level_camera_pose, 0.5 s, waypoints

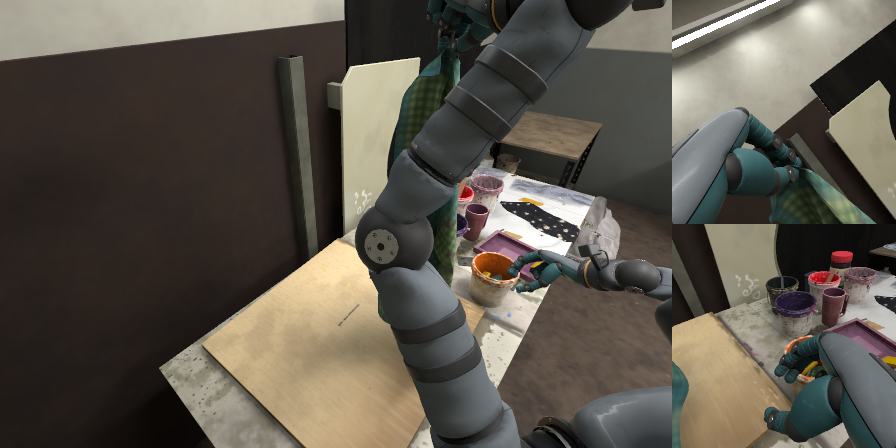R 424 584 567, -64 76 11, 9 -6 99, 35, tips 15 22 124, 23 72 125, 6 72 125, -10 40 66, -21 39 59. L 155 67 512, -16 71 68, 16 70 -69, 0, tips 16 -40 125, 25 -48 125, 8 -50 126, -10 -43 56, -22 -42 51. Camera 803, -2 58 81, 100 3 0
R606646392436576511509494599035t500500500i500500500m500500500r500500500l500500500 L539517378484571568516570431000t500500500i500500500m500500500r500500500l500500500

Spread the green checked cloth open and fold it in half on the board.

L539516378484571569515571431000t501478491i497508497m497509495l501500500
